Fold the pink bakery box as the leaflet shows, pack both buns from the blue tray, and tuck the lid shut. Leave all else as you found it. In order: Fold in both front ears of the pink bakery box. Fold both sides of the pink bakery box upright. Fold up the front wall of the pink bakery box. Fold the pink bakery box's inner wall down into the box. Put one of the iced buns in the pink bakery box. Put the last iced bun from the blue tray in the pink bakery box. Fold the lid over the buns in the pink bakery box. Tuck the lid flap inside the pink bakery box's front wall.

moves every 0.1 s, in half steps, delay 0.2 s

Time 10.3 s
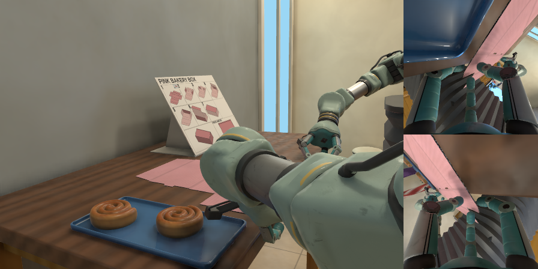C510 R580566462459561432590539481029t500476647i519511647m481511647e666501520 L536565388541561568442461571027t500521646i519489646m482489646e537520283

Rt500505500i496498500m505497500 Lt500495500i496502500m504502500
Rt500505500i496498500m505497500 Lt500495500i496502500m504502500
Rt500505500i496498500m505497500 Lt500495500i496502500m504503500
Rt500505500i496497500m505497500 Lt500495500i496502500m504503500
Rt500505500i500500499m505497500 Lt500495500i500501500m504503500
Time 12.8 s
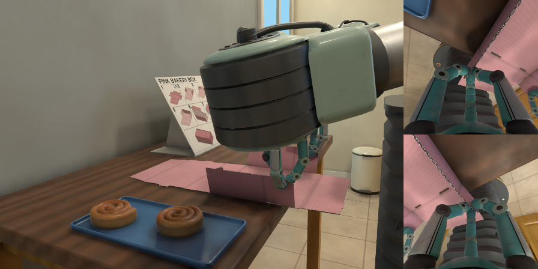C510 R571554455493599487600507499000t500494645i510504644m496503645e622476515 L540553399508599512450493586000t500505645i509495644m495497645e515505323

R475506466522498489500t500521486i476487482m526484477 L521504540480500513500t500475482i473517476m530518472
R481508471516498493500t500523484i474486479m529483473 L516508530486500509500
R495500491505498498500t500524483i473485477m530482471 L504502510495500502500
R507492509494502504500 L494494489506498496500i474516477
R514488525484518509500 L485490477516482491500
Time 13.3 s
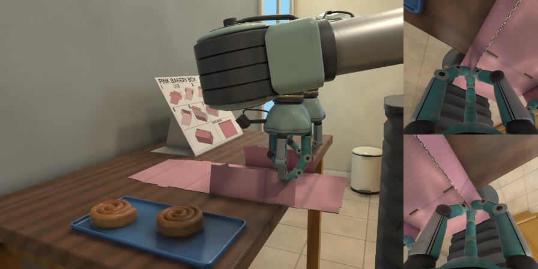C510 R566554449503600505600497501000t500494645i508505644m496503645e601470502 L543554407497600496449502586000t500505645i508495644m495497645e513499346

R514488525478538513500 L484490474522464487500
R507492516477564510500t500519487i479488484m525485478 L488492487520436487500t500480486i479513484m525514479
R496494505481586505500t500517489i481490487m522487482 L493492502514414486500t500483489i482511487m522513483
R483496495486604499500 L494492519505394487500
R471496493490616492500e492528499 L493494534499384487500
